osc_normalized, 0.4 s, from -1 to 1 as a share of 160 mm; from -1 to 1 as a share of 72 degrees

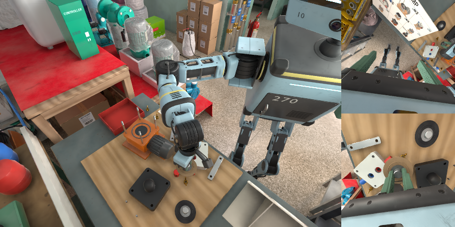R 469 -399 132, -1 0 -100, 95 -30 -1, 20. L 432 -20 479, 0 0 -100, 0 -100 0, 110. Base. Camera 782 -348 772, -64 -22 -74, -28 96 -3

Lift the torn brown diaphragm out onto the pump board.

[0.190, 0.369, -0.394, 0.000, 0.000, 0.000, 1.00, 0.000, 0.000, 0.000, 0.000, 0.000, 0.000, -1.00, 0.000, 0.000, 0.000]
